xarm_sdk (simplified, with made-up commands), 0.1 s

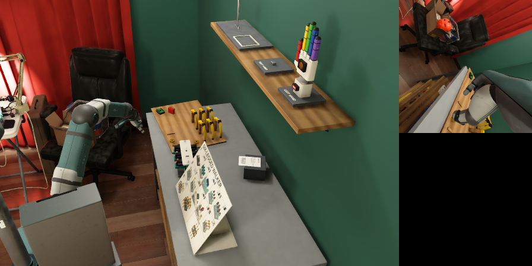R 572 -467 174, -9 -42 -91, 98 -21 1, 27, tips 15 18 124, 15 76 125, 6 44 74. Base. Camera -972 -47 1258, 73 -37 -58, -45 -89 0
arm.set_servo_cartesian([572.2, -467.0, 173.7, 179.6, 25.1, 77.4])
arm.set_gripper_position(237)
arm.move_thumb(15.2, 18.1, 124.2)
arm.move_index(15.4, 76.0, 125.3)
arm.move_middle(6.4, 43.6, 74.2)
base.move(0.0, 0.0, 0.0)

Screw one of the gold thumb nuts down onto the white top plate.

arm.set_servo_cartesian([572.6, -468.6, 172.9, 179.8, 25.1, 77.5])
arm.move_thumb(15.4, 18.3, 124.1)
arm.move_index(15.4, 76.1, 125.3)
arm.move_middle(6.4, 43.6, 74.3)
base.move(41.4, -1.5, -4.6)
